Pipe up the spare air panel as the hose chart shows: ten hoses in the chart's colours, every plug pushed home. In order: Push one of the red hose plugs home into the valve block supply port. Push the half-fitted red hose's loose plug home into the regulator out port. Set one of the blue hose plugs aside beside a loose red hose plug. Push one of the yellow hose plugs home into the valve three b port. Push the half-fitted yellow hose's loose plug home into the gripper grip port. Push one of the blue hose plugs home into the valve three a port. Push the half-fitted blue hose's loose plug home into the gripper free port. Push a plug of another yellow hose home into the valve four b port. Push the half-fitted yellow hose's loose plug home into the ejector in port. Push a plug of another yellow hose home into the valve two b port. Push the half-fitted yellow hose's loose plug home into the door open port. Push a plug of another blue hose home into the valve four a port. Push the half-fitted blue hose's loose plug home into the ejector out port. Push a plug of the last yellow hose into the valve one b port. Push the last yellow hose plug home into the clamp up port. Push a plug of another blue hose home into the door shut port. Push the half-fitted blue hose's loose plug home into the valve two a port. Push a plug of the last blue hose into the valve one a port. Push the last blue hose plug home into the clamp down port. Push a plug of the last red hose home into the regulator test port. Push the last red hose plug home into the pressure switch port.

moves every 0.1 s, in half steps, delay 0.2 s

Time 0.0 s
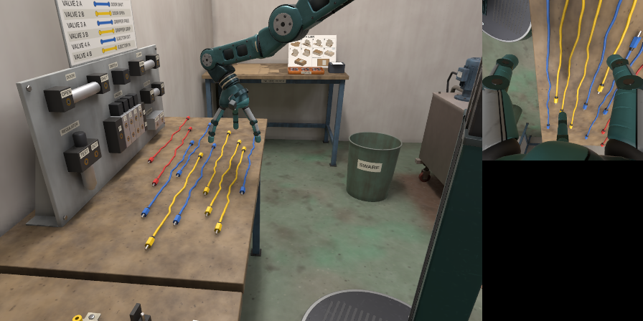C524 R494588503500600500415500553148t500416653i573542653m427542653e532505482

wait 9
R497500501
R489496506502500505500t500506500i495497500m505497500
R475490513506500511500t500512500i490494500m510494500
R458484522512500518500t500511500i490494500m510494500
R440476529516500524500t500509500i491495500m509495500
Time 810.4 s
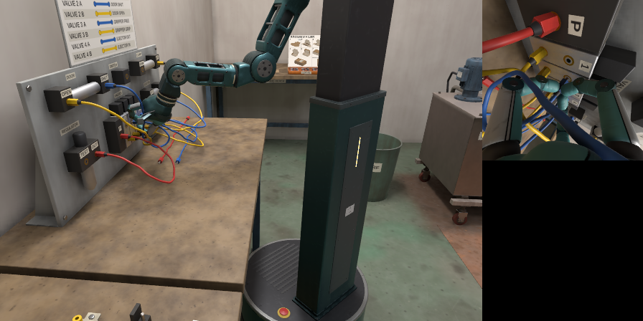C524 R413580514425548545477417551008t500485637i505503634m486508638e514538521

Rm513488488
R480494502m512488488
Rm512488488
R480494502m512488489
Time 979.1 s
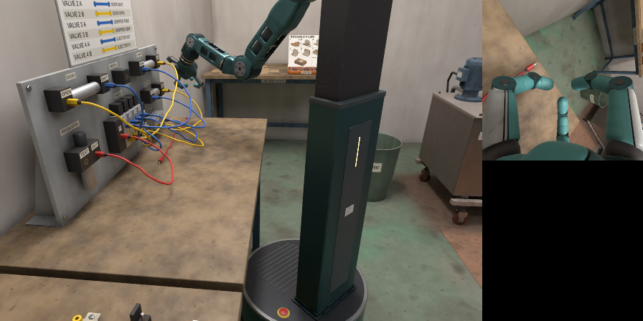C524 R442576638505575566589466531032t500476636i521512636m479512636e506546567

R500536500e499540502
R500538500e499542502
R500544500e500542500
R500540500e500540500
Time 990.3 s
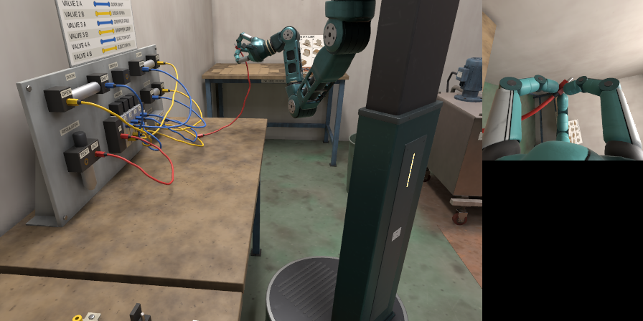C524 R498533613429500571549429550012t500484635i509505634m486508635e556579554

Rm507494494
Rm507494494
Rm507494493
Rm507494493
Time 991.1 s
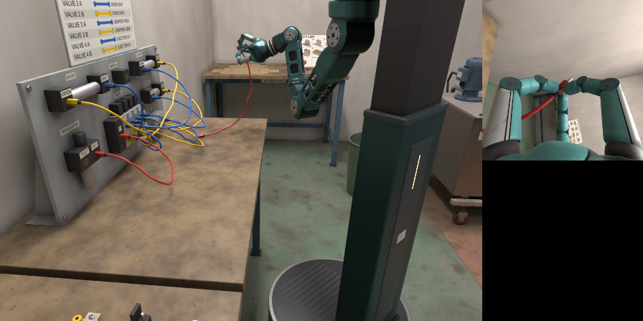C524 R499534612429501571549429550012t500484635i509505634m486508635e558579551

Rm507494494 B500500500
Rm507494494
Ri500501502m507494494
Ri501501502m507494494
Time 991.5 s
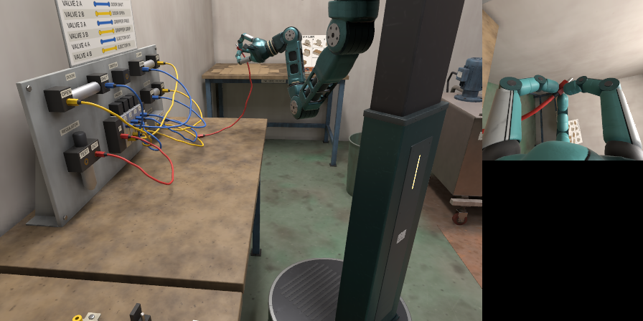C524 R499534612429501571549429550012t500484635i509505634m486508635e558579551

Ri500501501m507494494
Rm507494494
Rm507494494
Rm507494494
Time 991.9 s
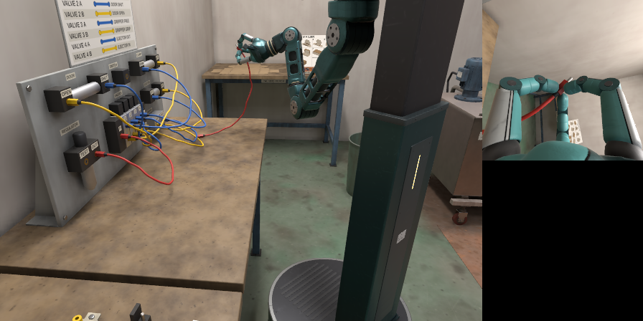C524 R499534612429501571549429550012t500484635i510506634m486508635e558579551

Rm507494494
Rm507494494
Rm507494494
Ri499500500m507494494
Ri499500500m507494494
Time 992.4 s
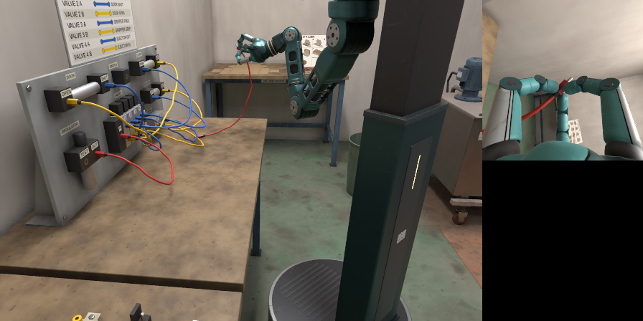C524 R499534612429501571549429550012t500484635i510506634m486508635e558579551

Ri499500500m507494494
Ri499500500m507494494
Ri499500500m507494495
Ri499500500m507494495
Ri499500500m507494495
Ri499500500m507494494
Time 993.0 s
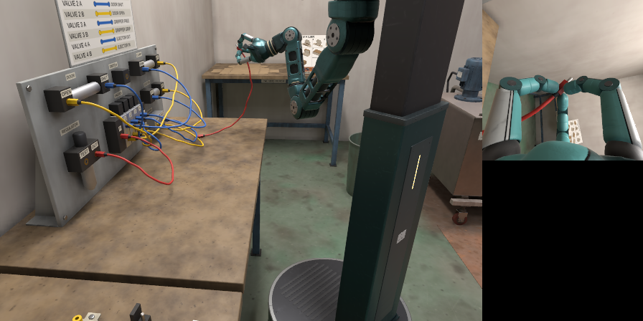C524 R499534612429501571549429550012t500484635i510506634m487508635e558579551

Ri499500500m507494494
Rt500505497i499500500m507494494
Rm507494494
Rm506494494
Ri499500499m506495494
R497500497i499500499m506495494
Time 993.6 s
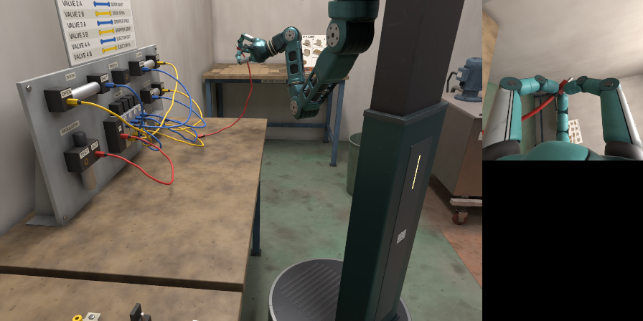C524 R499534612429501571549429550011t500485635i510506634m487508635e558579551

R488504486497496501500m506495494
R477510471494490504500i499500500m507494495
R462520450491484507500i499500500m507494495
R451526434486478507500i499500500m507494495
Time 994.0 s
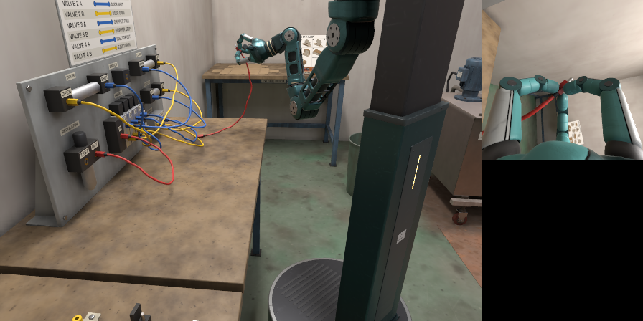C524 R497535610428501569549430552011t500484635i509505634m487508635e558580550

R448530422484474508500i499500500m507494494
R448532416482474508500i499500500m507494494
R452532413481474505500i499500500m507494494
R455530410481474505500i499500500m507494494
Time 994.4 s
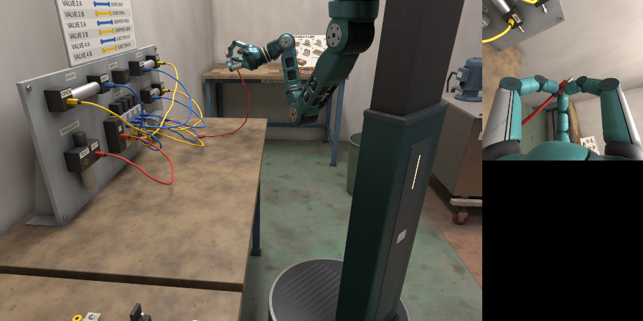C524 R487541594417504556543439567011t500484635i509505634m487508635e556584544

R459528407479474504500m507494494
R461526406480474502500i499500500m507494494
R464526405480474500500i499500500m507494494
R466528404481474499500i499500500m507494494
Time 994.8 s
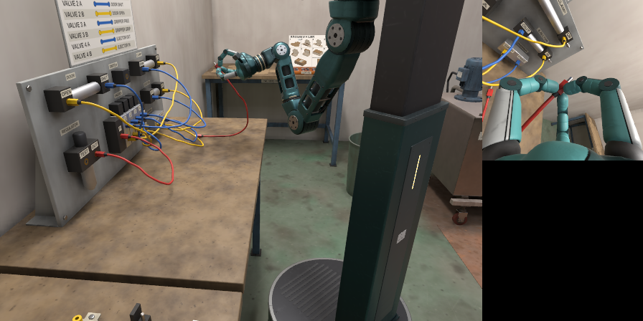C524 R477547574408508539530452582011t500484635i509505634m487508635e555588535

R471528403482474497500i499500500m507494494
R473526402483474495500m507494494
R478526402483474493500m507494493
R481524401484476491500i500501500m507494494
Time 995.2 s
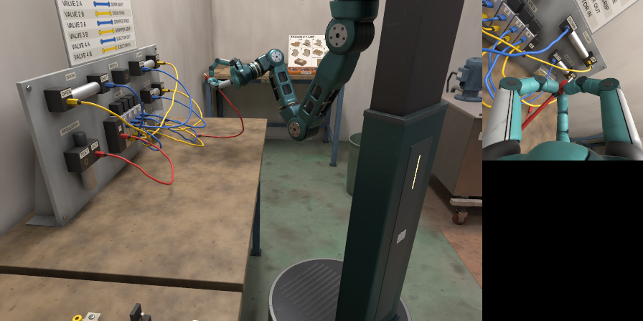C524 R470554552403514519513464592012t500484635i509505634m487508635e554591527

R481526399485476489500i500501500m507494494
R483528400488476486500i500501500m507494494
R487530401492476484500i499500500m507494494
R488530400492478482500i500501500m507494494
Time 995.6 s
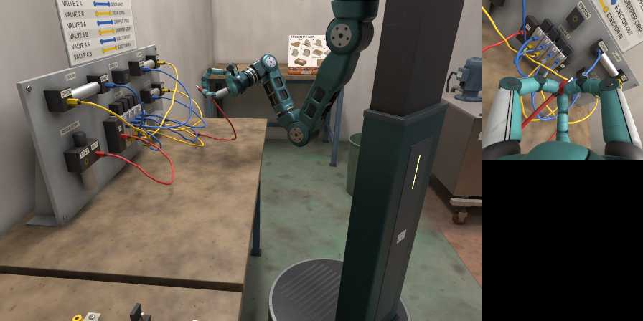C524 R466559529403522500494475597012t500484635i509505634m486508635e553593520

R487530401493480480500t500506496i498500499m508493493
R487532401494482478500t500507495i497499498m509493492
R485534401497486477500t500508495i496499498m510492491
R485534401497488475500i497499499m510492491
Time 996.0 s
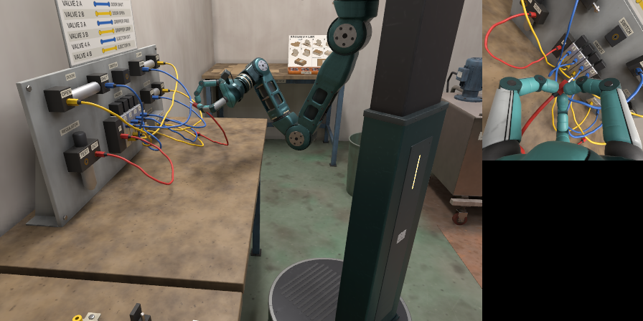C524 R463567507408535483476482595012t500484635i509505633m486508635e550594514

R485534401500492474500i498500500m510492491
R483534400503496473500i499500501m510492491
R484532398503500473500i499500501m510492491
R484530398504504474500i499500501m510492491
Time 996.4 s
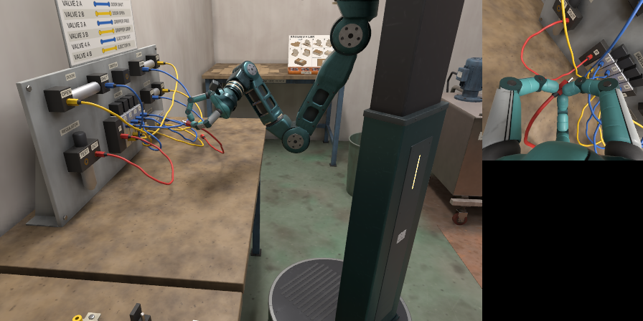C524 R460575484418552477466488593010t500484636i508504632m486508635e545593507

R485526396508506475500i499500501m510492491
R485522396508508480500t500508494m510491490
R478518396511512483500i499500500m510491490
R466514399515514489500i499500500m510491490
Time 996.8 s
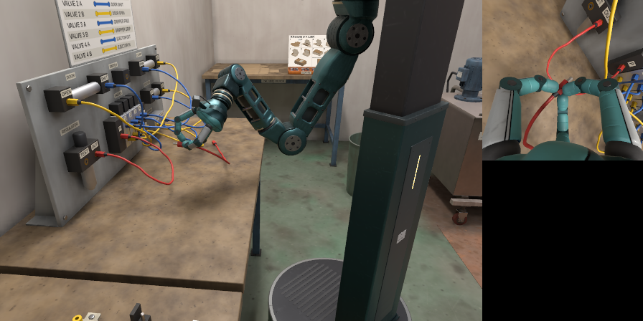C524 R457582462429568483468490594010t500484636i508504633m486508635e538590495

R446506411521512496500i499501501m510491491
R425502430525508502500i500501501m510491490
R408498460527504507500i500501501m510491490
R397496487530502512500i500501501m510491490
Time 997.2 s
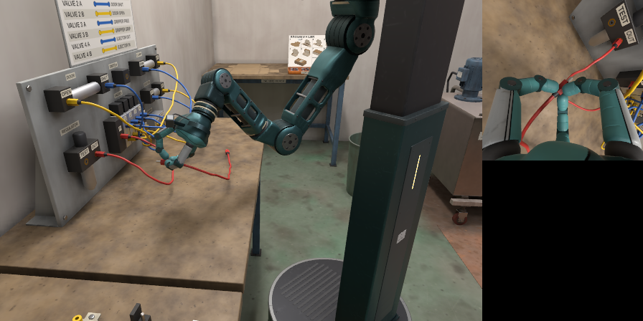C524 R448585441433574500476478595011t500484636i508504633m486508635e530583480

R395494508530498512500m510491490
R399492519530494512500m510491490
R408494523526494511500i500501502m510491490
R422500522520494508500i500501502m510491490
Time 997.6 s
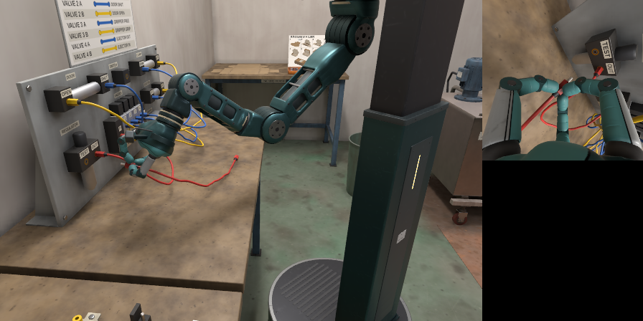C524 R426584439428567516479456587011t500484635i508505633m486508635e518570471

R438502518515496506500i500501502m510491490
R457504515509496504500i500501502m510491490
R471506512504498502500i500501502m510491490
R484506508t500507495i502502503m508492492
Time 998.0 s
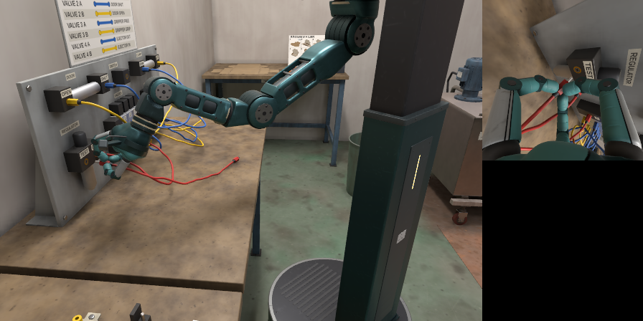C524 R411584442424560523479443579011t500484635i508505633m486508635e510558469

Rt500506496i504503503m507493493
R499500502i503503503m508493493
R499500502m508493493
Ri500501501m508493493
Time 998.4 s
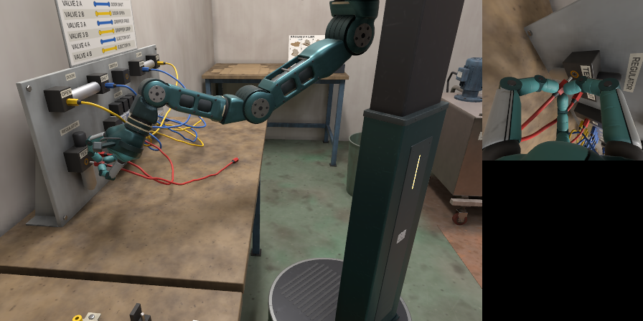C524 R408585443423560523479442579012t500484635i510506635m486508635e507555469

Ri499500500m508493493
Rm507493493
Ri499500499m507493493
Ri499500499m507493493
